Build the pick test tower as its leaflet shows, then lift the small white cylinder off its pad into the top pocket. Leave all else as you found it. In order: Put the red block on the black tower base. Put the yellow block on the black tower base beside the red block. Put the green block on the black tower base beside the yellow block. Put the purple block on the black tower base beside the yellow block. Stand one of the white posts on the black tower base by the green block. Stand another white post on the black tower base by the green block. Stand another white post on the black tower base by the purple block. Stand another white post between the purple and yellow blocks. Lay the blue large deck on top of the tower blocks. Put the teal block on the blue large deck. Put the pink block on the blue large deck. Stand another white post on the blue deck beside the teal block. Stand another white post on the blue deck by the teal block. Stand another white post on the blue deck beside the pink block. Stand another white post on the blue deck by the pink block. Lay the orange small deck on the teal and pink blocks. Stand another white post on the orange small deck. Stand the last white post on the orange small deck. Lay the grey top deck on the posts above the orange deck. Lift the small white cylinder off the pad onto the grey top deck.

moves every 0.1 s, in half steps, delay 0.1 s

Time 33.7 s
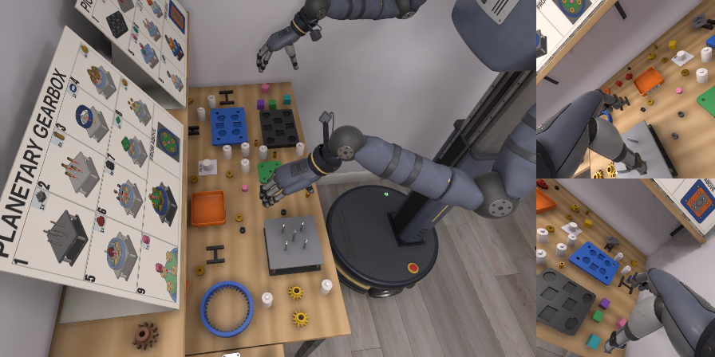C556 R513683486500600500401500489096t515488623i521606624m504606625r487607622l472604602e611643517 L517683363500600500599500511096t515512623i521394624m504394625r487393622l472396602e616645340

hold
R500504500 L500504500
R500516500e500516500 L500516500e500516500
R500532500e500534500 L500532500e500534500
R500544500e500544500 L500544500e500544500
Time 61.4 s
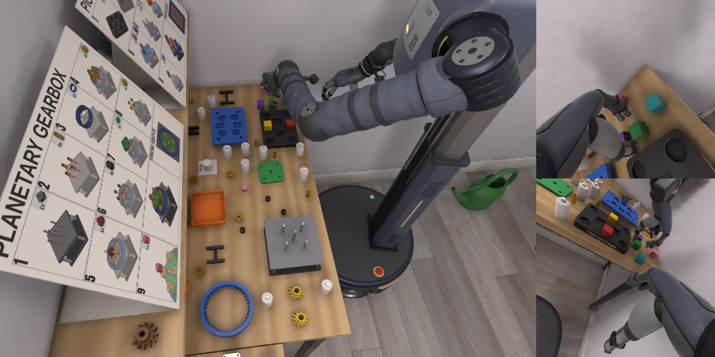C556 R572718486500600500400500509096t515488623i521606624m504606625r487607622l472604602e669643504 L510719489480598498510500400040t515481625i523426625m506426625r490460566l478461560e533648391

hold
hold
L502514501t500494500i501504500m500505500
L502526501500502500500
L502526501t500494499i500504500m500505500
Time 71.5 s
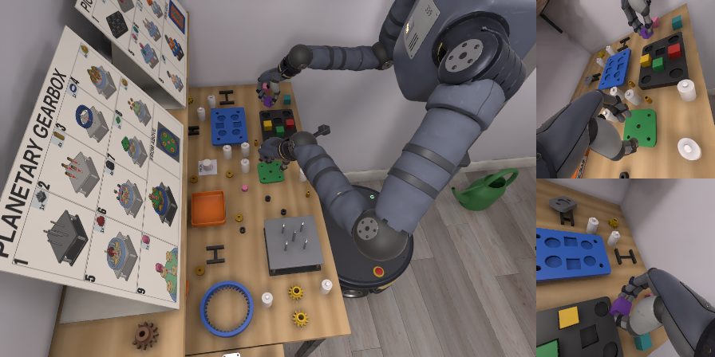C556 R506713479501599489421507561021t515528624i524565625m506564625r490541557l478541553e600677496 L511713408500600500563500423036t515478624i524428625m506428625r490460566l479461560e554643317

R522504477492554501500e486502486
R523508478492554501500r499501499e486502486
R523510478492554501500e493502471
R523510478493552502500e501502454
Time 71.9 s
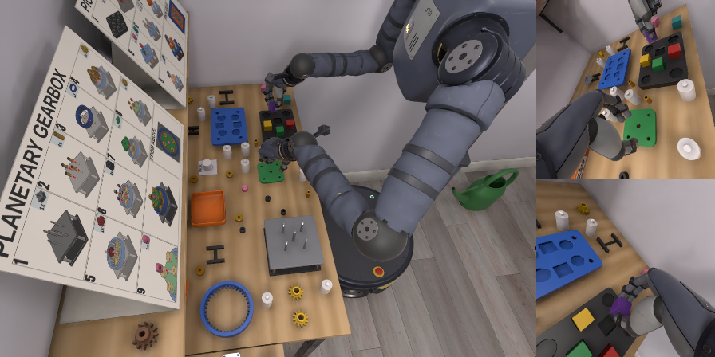C556 R511714472494598484456512589021t515528624i524565625m506564625r490542556l478541551e597678491 L511713408500600500563500423036t515478624i524428625m506428625r490460566l479461560e554643316

R522512479493548502500
R514518486496534502500
R508522491499520502500
hold
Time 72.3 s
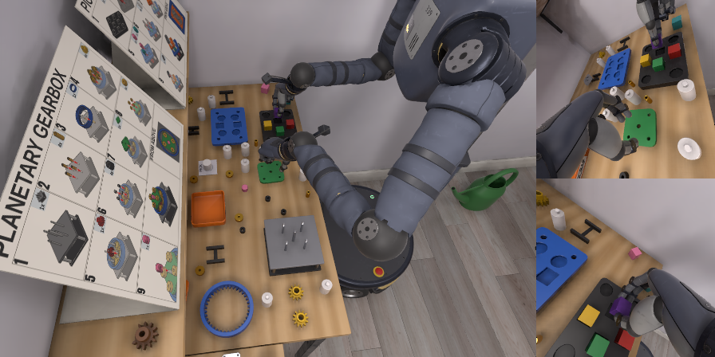C556 R515716469487598482483515597021t515528624i524565625m506564625r490542556l478541551e599678484 L511713408500600500563500423036t515478624i524428625m506428625r490460566l479461560e554643317

R500506500500502500500
hold
hold
R501502498499496502500
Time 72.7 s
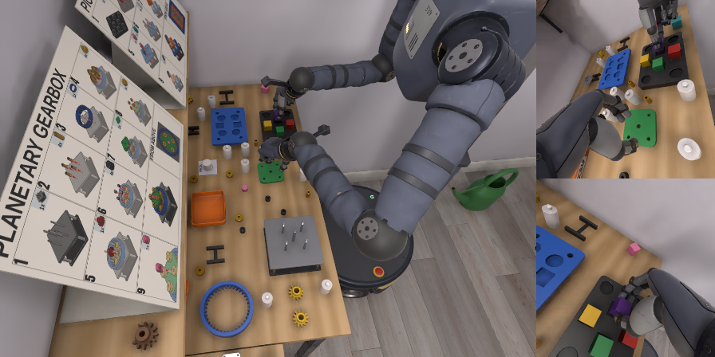C556 R515718468486598483487515598021t515528624i524565625m506564625r490542556l478541551e599678482 L511713408500600500563500423036t515478624i524428625m506428625r490460566l479461560e554643317

R500504497500494503500
R500508500500496503500
R502512501
R505508507
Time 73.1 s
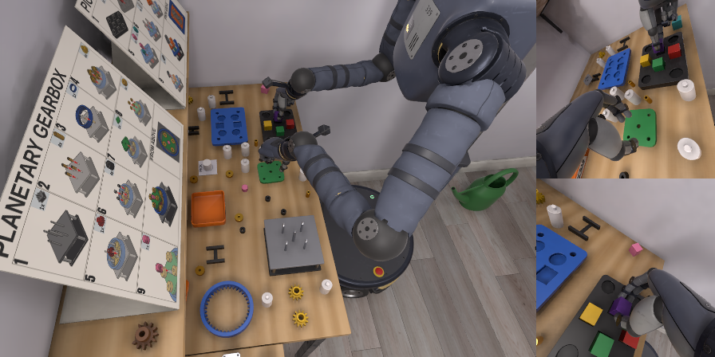C556 R515719468485597483484515598021t515528624i524565625m506564625r490542556l478541551e600678483 L511713408500600500563500423036t515478624i524428625m506428625r490460566l479461560e554643317

R504504508504500498500
R497508497520500485500
R489514486536500472500t499516496r500501500e425492475
R490512490528500479500e436492486
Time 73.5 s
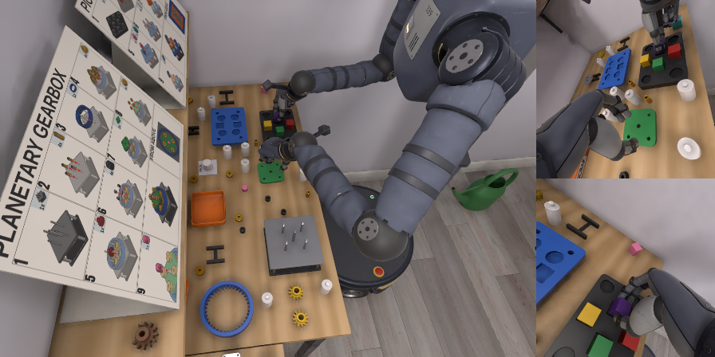C556 R515721468492599491484507599021t516527624i524564625m506563625r490542556l478541551e593677481 L512713408500600500563500423036t515478624i524428625m506428625r490460566l479461560e554643317

R495504496512500492500
hold
hold
hold
